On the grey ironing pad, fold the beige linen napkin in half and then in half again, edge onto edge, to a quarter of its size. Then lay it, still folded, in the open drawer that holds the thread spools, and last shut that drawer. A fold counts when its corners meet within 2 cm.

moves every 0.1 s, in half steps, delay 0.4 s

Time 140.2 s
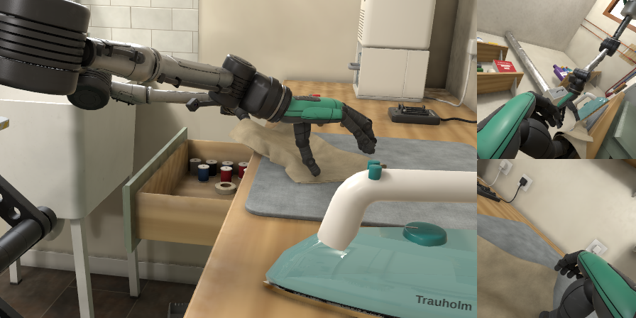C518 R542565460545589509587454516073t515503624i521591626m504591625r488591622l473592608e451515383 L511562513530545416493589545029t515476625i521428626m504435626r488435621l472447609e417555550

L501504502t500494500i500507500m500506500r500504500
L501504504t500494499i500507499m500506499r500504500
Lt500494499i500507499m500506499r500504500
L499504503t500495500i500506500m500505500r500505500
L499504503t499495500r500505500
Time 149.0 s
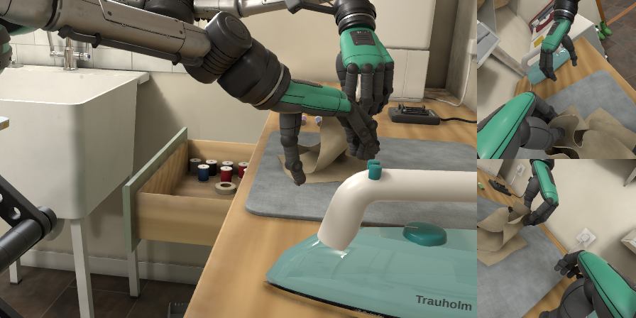C518 R530554418531594513587467535073t515503625i521591626m504591625r488591622l473592608e434498346 L547545463503600500492501600000t516459624i522447626m503450627r488453622l472451609e468511509

L480498582485496499500
L480508582478498498500
L478516583473498497500
L477524581471498498500
L478528579471500498500
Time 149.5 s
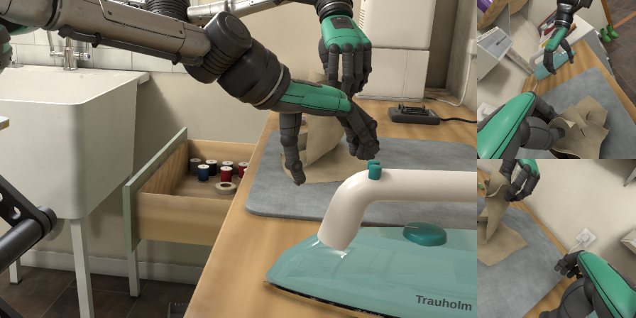C518 R530554418531594513587467535073t515503625i521591626m504591625r488591622l473592608e434498346 L543541481504600493487507599000t516459624i522447626m503450627r488453622l472451609e463517529

L479528574473500497500e465520539
L480524567475500497500
L482520556480498497500
L486516542483500500500
L492510524
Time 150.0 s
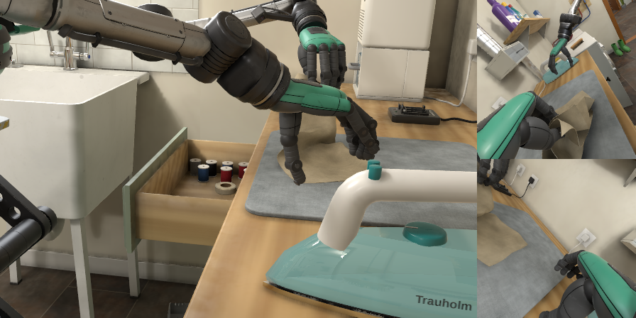C518 R530554418531594513587467535073t515503625i521591626m504591625r488591622l473592608e434498346 L537546503507595470486531594000t516459625i522447626m503450627r488453622l472451609e453526543

hold
L500500500500500500500
hold
hold
hold
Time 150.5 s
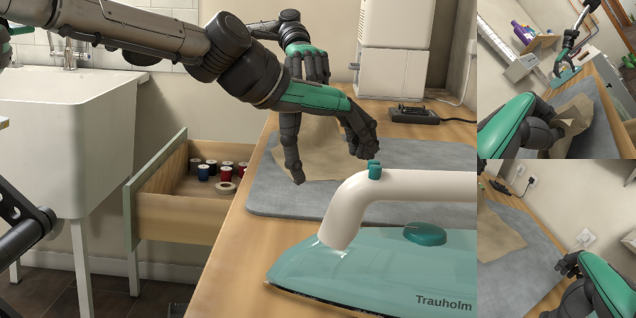C518 R530554418531594513587467535073t515503625i521591626m504591625r488591622l473592608e434498346 L533550515509588454487547588000t516459625i522447626m503450627r488453622l472451609e447529548

hold
hold
hold
hold
hold
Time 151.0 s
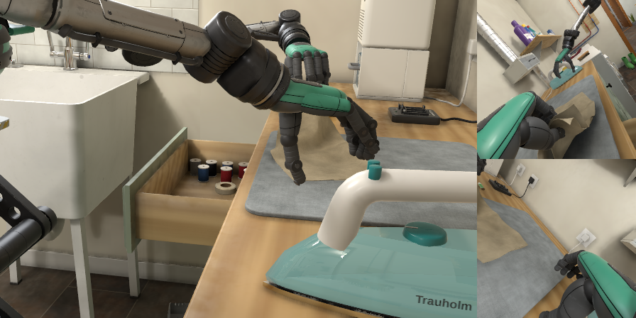C518 R530554418531594513587467535073t515503625i521591626m504591625r488591622l473592608e434498346 L533550515509588454487547587000t516459625i522447626m503450627r488453622l472451609e447529548

L506510493515504501500
L513520489529508502500
L516524485536510504500
R499500498 L516522485538510505500
L516514481539510502500
L516506475539508500500
L518500468539508500500
L516494464539508500500
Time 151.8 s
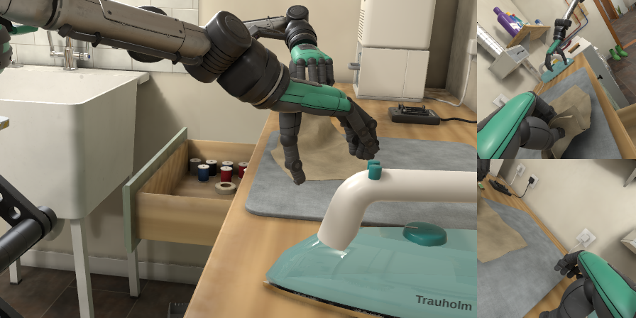C518 R530554418531594513587467535073t515503625i521591626m504591625r488591622l473592608e434498346 L534553514506594466490535593000t516459625i522447626m503450627r488453622l472451609e452526545

L518492461538508499500
L516492462538508499500
L516492458538508499500
L514492452538506499500
L511490445535504496500
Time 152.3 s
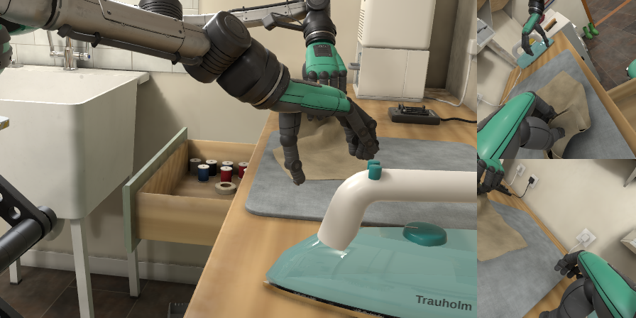C518 R530554418531594513587467535073t515503625i521591626m504591625r488591622l473592608e434498346 L539556509502600502497498600000t516458624i522447626m503450627r488453622l472451609e460519536

L510488441529504493500
L507488446524504491500
L505490456519502493500
L501496474511502496500
L500498489
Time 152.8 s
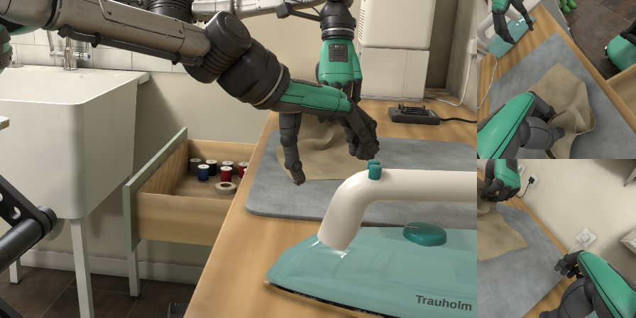C518 R530554418531594513587467535073t515503625i521591626m504591625r488591622l473592608e434498346 L543554498504594535502465594000t516458624i522446626m503450627r488453622l472451609e466512522

hold
hold
hold
L501502487497504499500
L504504471496508500500
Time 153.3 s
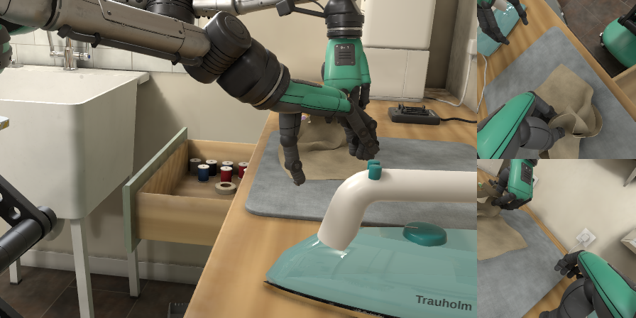C518 R530554418531594513587467535073t515503625i521591626m504591625r488591622l473592608e434498346 L545552490508587548502452588000t516458624i522446626m503450627r488453622l472451609e468510514

L504506460496510500500
L505504457496512500500
L505506457496512500500
L504506460493512498500
L504504464495510498500
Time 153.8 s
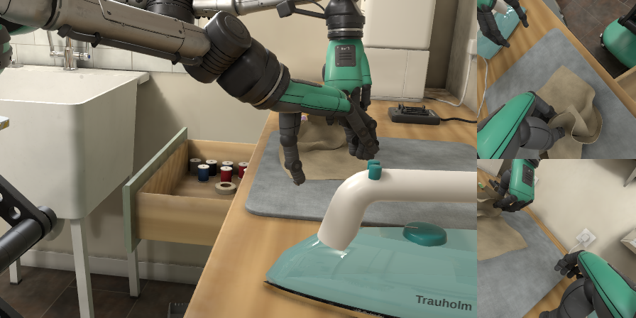C518 R530554418531594513587467535073t515503625i521591626m504591625r488591622l473592608e434498346 L545552487510588546504454588000t516458624i522446626m503450627r488453622l472451609e468510512

L503504473496508500500
L503502484
hold
hold
hold
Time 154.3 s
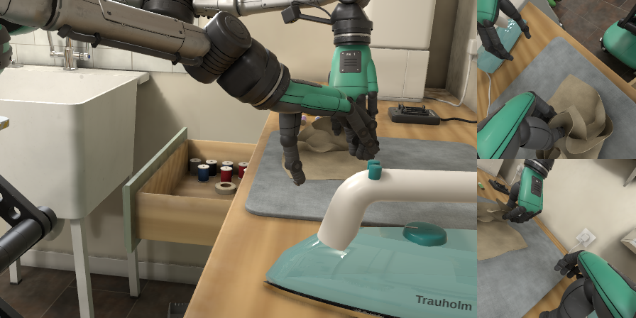C518 R530554418531594513587467535073t515503625i521591626m504591625r488591622l473592608e434498346 L547554476515590540513458590000t516458624i522446626m503450627r488453622l472451609e468508503

hold
hold
L497504486501494502500
L494510472502488506500
L490514463501486508500
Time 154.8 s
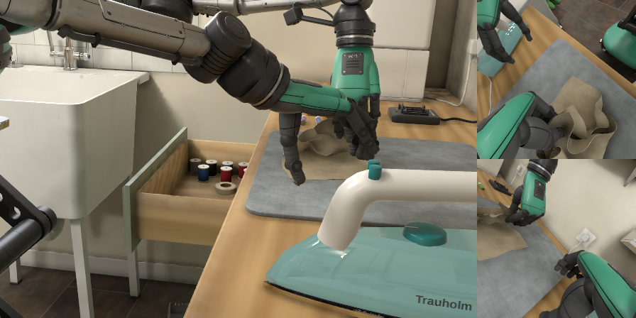C518 R530554418531594513587467535073t515503625i521591626m504591625r488591622l473592608e434498346 L547554474515591539515459590000t516458624i522446626m503450627r488453622l472451609e468507500

L486514463501486508500
L483516466502488506500e496506482
L482516470501492502500
L480518475
L480514482
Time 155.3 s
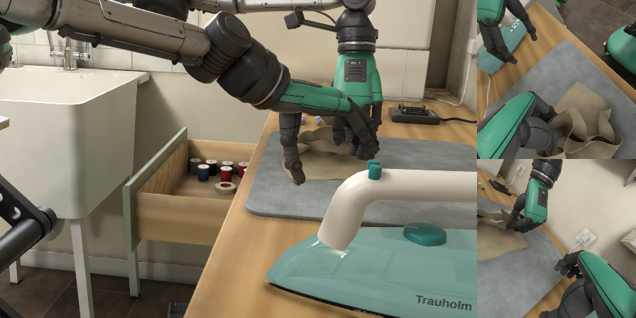C518 R530554418531594513587467535073t515503625i521591626m504591625r488591622l473592608e434498346 L546557469508591540509459591000t516458624i522446626m503450627r488453622l472451609e468504492

L487508488
hold
hold
hold
hold
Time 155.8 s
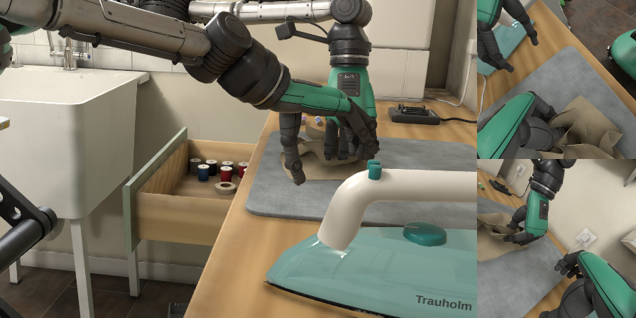C518 R530554418531594513587467535073t515503625i521591626m504591625r488591622l473592608e434498346 L541561462505591541505458591000t516458624i522446626m503450627r488453622l472451609e468510496

L502502506485498501500
L504504509473494502500
L505506513467494502500
L503508514465494503500
L505508513465494503500
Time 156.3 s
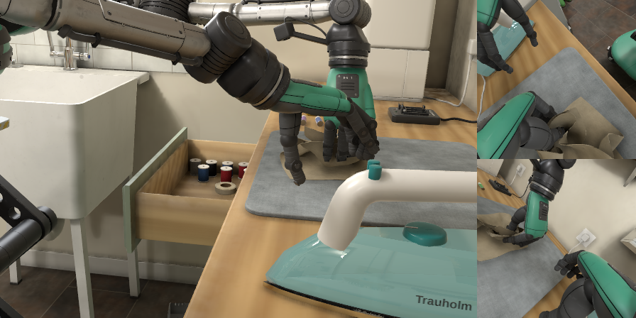C518 R530554418531594513587467535073t515503625i521591626m504591625r488591622l473592608e434498346 L541561462505591541505458591000t516458624i522446626m503450627r488453622l472451609e468511496

L505508513467494502500
L504510511467494502500
L502512512468494501500
L502510510479496501500
hold
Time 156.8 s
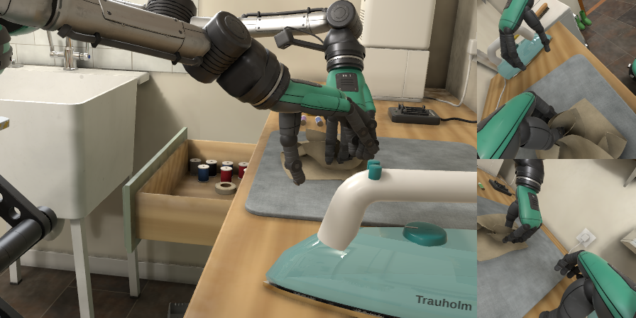C518 R530554418531594513587467535073t515503625i521591626m504591625r488591622l473592608e434498346 L542563463503599515501485599000t516458624i522446626m503450627r488453622l472451609e467518508

L500504500498500501500
hold
hold
hold
hold
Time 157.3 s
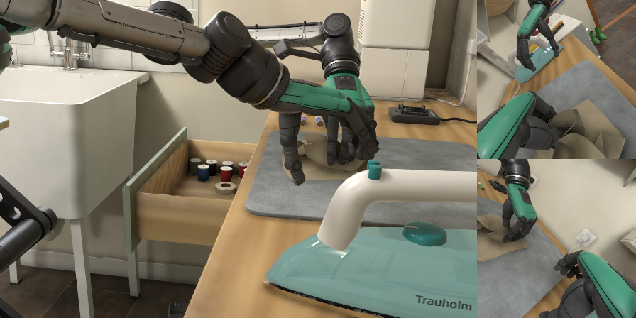C518 R530554418531594513587467535073t515503625i521591626m504591625r488591622l473592608e434498346 L543564465502600494498506600000t516458624i522446626m503450627r488453622l472451609e465523513

hold
hold
hold
L498502501
hold
L500504500
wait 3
L498486501509496501500t504465481i497522490m503513493
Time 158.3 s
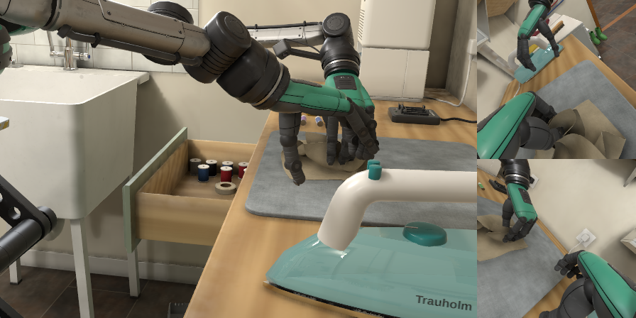C518 R530554418531594513587467535073t515503625i521591626m504591625r488591622l473592608e434498346 L543564465502600493498507600000t516458624i522446626m503450627r488453622l472451609e465523513

L497468503518490502500t503469485i497520492m502512494
L495458508522484500500t503472487i498518492m503511494
L494458517522482502500t502474489i497517493m503510495
L494466530520482501500t503474490i499516494m503509495
L497472537516482503500t504475490i503515494
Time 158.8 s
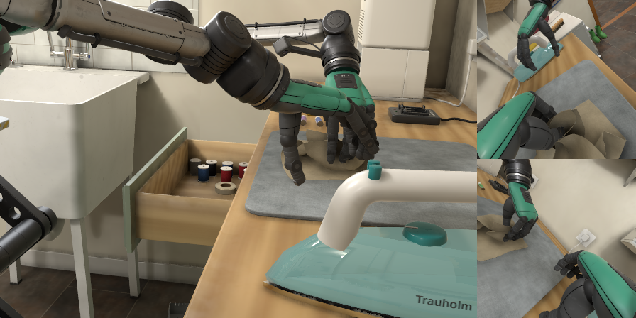C518 R530554418531594513587467535073t515503625i521591626m504591625r488591622l473592608e434498346 L543562465502600497496503600000t515459624i522446627m501450627r488453622l472451609e465522513

L497482537511484502500t503477490i502515494
L496484529510488503500t502477491
L496492517t501478491m502508496
L498496505503498501500i499515494m502507496
L500500500
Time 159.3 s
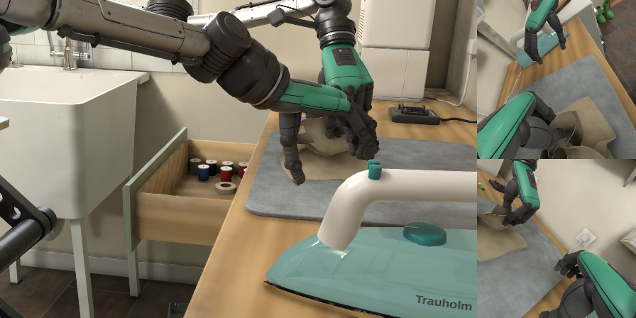C518 R530554418531594513587467535073t515503625i521591626m504591625r488591622l473592608e434498346 L542554472499599514480486597000t516460625i521447626m502451627r488453622l472451609e465520519

Lt501480492
hold
Lt499491496i500504499m501498500r500496500l500497500
Lt498500499i501497501m501496501
Li501497501m501496500l498495501
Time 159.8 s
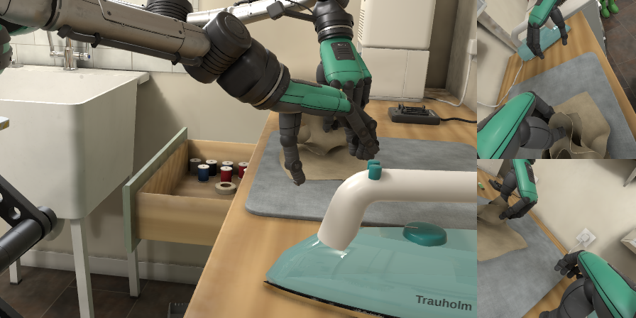C518 R530554418531594513587467535073t515503625i521591626m504591625r488591622l473592608e434498346 L541552475497598518476482595000t517459625i521445627m503451626r488453622l472451609e465519522

Li500497500m501496500r501496500l498494502
Li500497501m500496500l498494502
Lm500496500r501496500l499495501
Lm500496500r500496500l500496500
Li500497501m500496500l500496500
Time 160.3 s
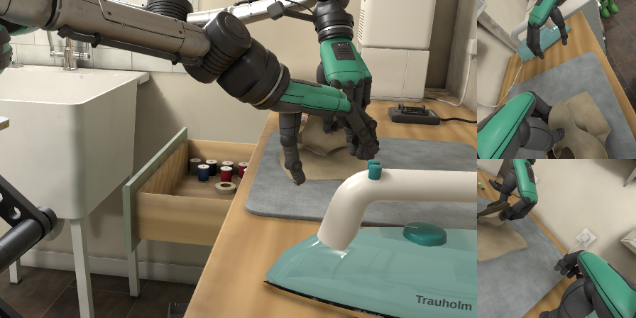C518 R530554418531594513587467535073t515503625i521591626m504591625r488591622l473592608e434498346 L541552475497598518476482595000t515459624i522442628m504447627r488450622l471446610e465519521

Li500498500m500496500r500497500l500495500
Li500498501m500496500r500497500l500495500
Li501497501m500496500r500497500l500495500
Lm500496500r500497500l500494500
Li500501500m500496500r500497500l500494500
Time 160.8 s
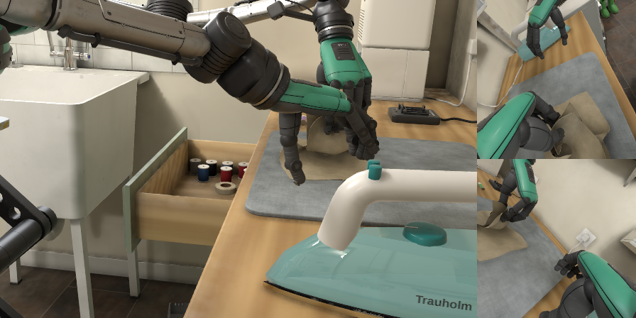C518 R530554418531594513587467535073t515503625i521591626m504591625r488591622l473592608e434498346 L541552475497598518476482595004t515459624i522439628m504441627r489444621l470439611e465519521

Li500498500m500498499r500497499l501494500
Lr500497499l501495500
Lr499496500l501495499
Lr499495501l502496499
Lr499494501l502496499
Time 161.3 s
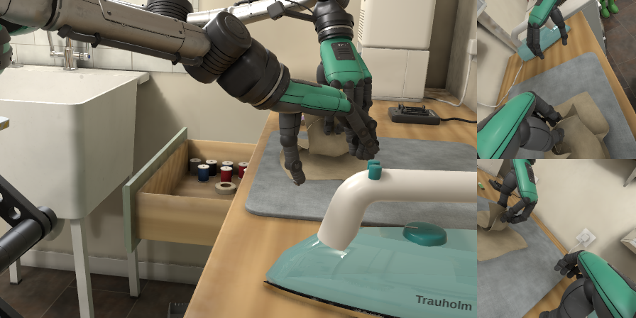C518 R530554418531594513587467535073t515503625i521591626m504591625r488591622l473592608e434498346 L541552475497598518476482595008t515459624i522438628m504434627r489439621l470429611e465519521

Li500496501r500495500l501495499
Lr500495500l500495499
Lr500495500
Li500501500
hold
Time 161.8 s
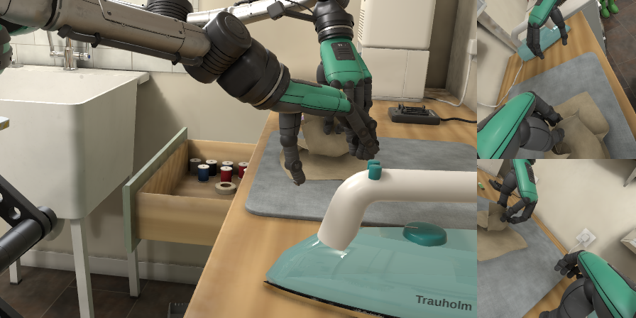C518 R530554418531594513587467535073t515503625i521591626m504591625r488591622l473592608e434498346 L541552475497598518476482595008t515459624i522439628m504434626r488433621l472422610e465519521

hold
Li500499500
hold
hold
Li500497501
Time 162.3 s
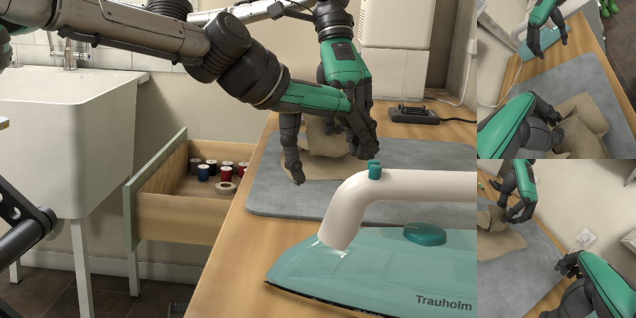C518 R530554418531594513587467535073t515503625i521591626m504591625r488591622l473592608e434498346 L541552475497598518476482595009t515459624i522437629m504434626r488426621l472418609e465519521

hold
Li500498500
Li500503500
Li500505499
hold
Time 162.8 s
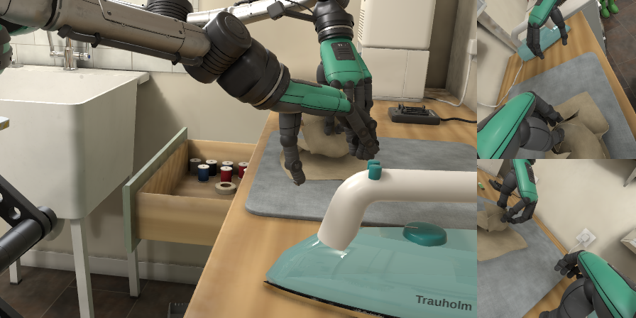C518 R530554418531594513587467535073t515503625i521591626m504591625r488591622l473592608e434498346 L541552475497598518476482595009t515459624i522436629m504434626r488426621l472418609e465519521

hold
Li500502500
Li500502499
Li500500499
L499500498497500499500t500508500i500494499m500505499r500510501l500515500
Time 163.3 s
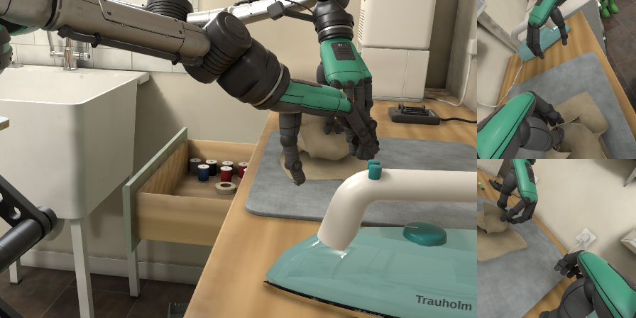C518 R530554418531594513587467535073t515503625i521591626m504591625r488591622l473592608e434498346 L541552475497598518476482595007t515459624i522440628m504434626r488426621l472418609e465519521

L500500489495500498500t500514500i499491498m500500499r500507500l500513500
L501502485490502497500t500518501i499488499m500493500r500499500l501503500
L501500485489502498500t500518500i500485499m500486500r500489500l501490500
L501500491489502498500t500515500i500487500m500487500r500488500l500488500
L502500493490502497500i500492500r500492500
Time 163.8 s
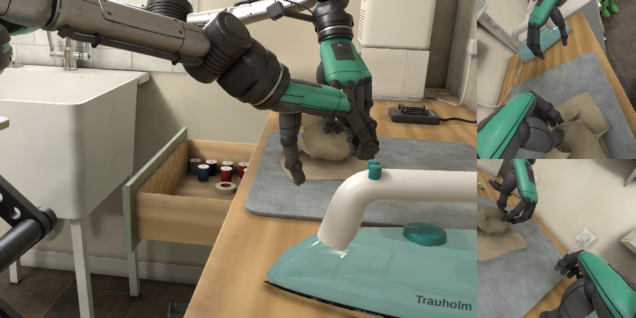C518 R530554418531594513587467535073t515503625i521591626m504591625r488591622l473592608e434498346 L541552475498599517476483596011t515463624i522438627m504436625r488431622l472426610e465519522

L500500494490504497500
L499498492489504498500
L499498492489502498500
L501498491489502498500
L501500491490502497500
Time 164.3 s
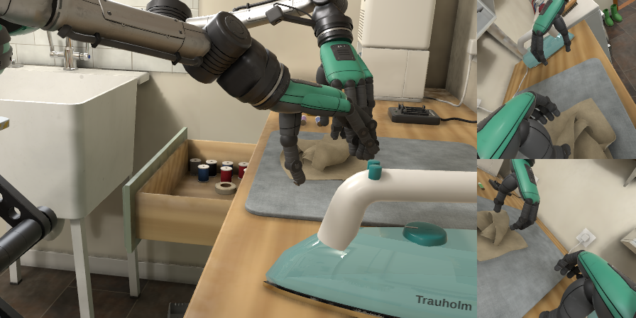C518 R530554418531594513587467535073t515503625i521591626m504591625r488591622l473592608e434498346 L542553472500600508477492597049t515485624i521421625m504421625r488421622l472418610e464521522

L499500492490502497500
L499498492489502498500
L500498494489502498500
L500500494489502498500
L500498494489504498500
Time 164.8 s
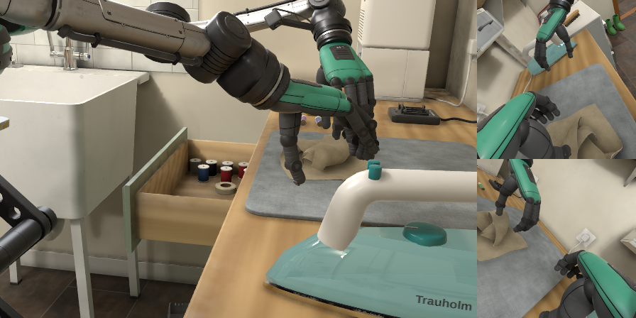C518 R530554418531594513587467535073t515503625i521591626m504591625r488591622l473592608e434498346 L542553469503600498480502598052t515487624i521420625m504420625r487420622l472417609e463523522

L500496496491502499500
hold
L499500498
hold
hold
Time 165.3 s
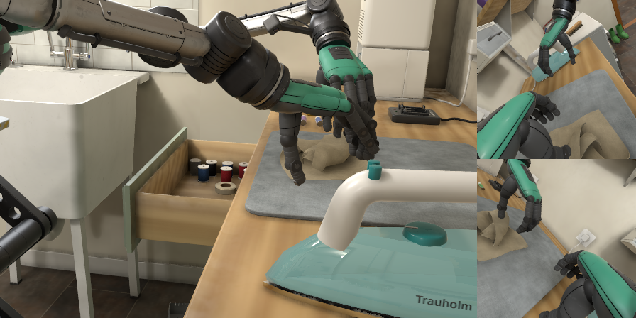C518 R530554418531594513587467535073t515503625i521591626m504591625r488591622l473592608e434498346 L542552467505599489483512598052t515487624i521420625m504420625r487420622l472417609e462526523

L497488516490490495500
L495478532478480493500
L493476545474474493500e460532569
L493480543474474493500
L492490541473476491500
L491502540474476486500
L491508540475476484500
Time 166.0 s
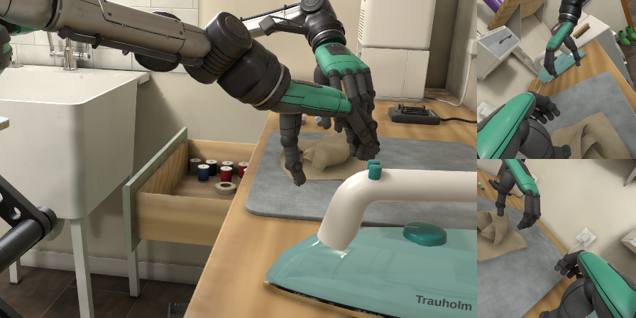C518 R530554418531594513587467535073t515503625i521591626m504591625r488591622l473592608e434498346 L542551468507598483479518596052t515487624i521420625m504420625r487420622l472417609e459529528

L489512540475476484500
L488512541475476486500
L488512541475474486500
L489512540475474486500
L491514540475476486500
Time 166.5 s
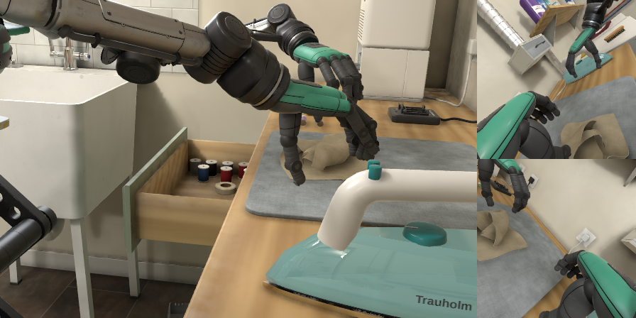C518 R530554418530594513587467535073t515503625i521591626m504591625r488591622l473592608e434498346 L540548478525589462461545580052t515487624i521420625m504420625r487419622l472417609e445539543

L491514540475476484500e438536506
L490512536477478485500e444536498
L494508524486484492500
hold
L500500500
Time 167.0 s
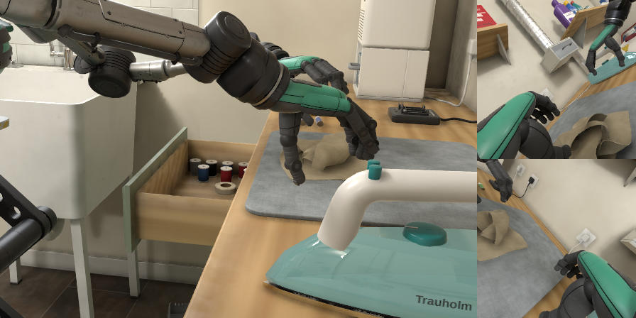C518 R530554418531594513587467535073t515503625i521591626m504591625r488591622l473592608e434498346 L538551488546575452453566559052t515487624i521420625m504420625r487419622l472417609e428548550

hold
L499500496499500498500
L501502485495490491500
L502504471488480485500
L503508463485476482500
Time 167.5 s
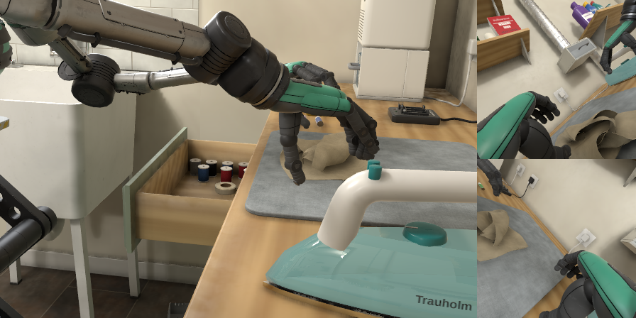C518 R530554418531594513587467535073t515503625i521591626m504591625r488591622l473592608e434498346 L537552493556566450453575546052t515487624i521420625m504420625r487419622l472417609e420553550

L507508463484478480500
L517512466490482485500
L525516471494486489500
L533514473495490493500
L533514475496494495500
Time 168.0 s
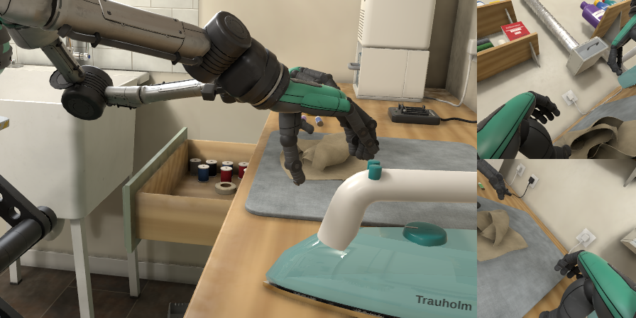C518 R530554418531594513587467535073t515503625i521591626m504591625r488591622l473592608e434498346 L539553487569555452456583533052t515487624i521420625m504420625r488419622l472417609e417559544

L531508480
L524504485
L514500492
hold
L500500500
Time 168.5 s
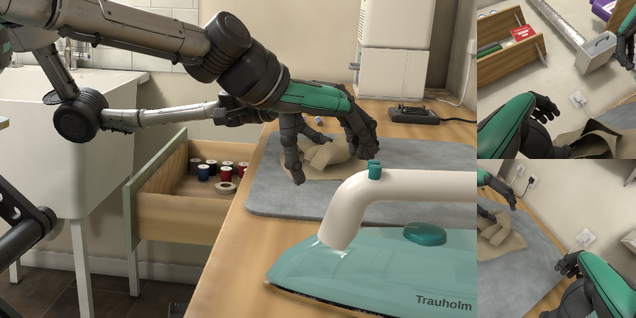C518 R530554418531594513587467535073t515503625i521591626m504591625r488591622l473592608e434498346 L546556479577547456460588524052t515487624i521420625m504420625r488419622l472417609e418567525

hold
hold
L502502495503502503500t500502500i500498500m500498500r500498500l500498500
L505504492504504505500t500508500i500492500m500492500r500492500l500493499
L512504487505508509500i500492500m500492500r500492500
L517500483506510511500l501496500
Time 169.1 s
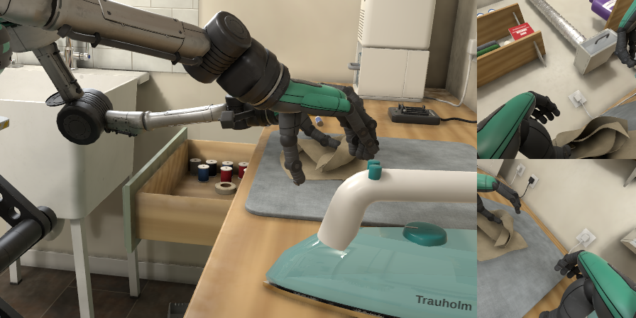C518 R530554418531594513587467535073t515503625i521591626m504591625r488591622l473592608e434498346 L549556478577547456460589525052t515487624i521420625m504420625r488419622l472417609e421567522

L523498481508510510500
L524496478508510510500l500499500e545466524
L524496478508510510500
L521494481506508511500
L515496484505508509500
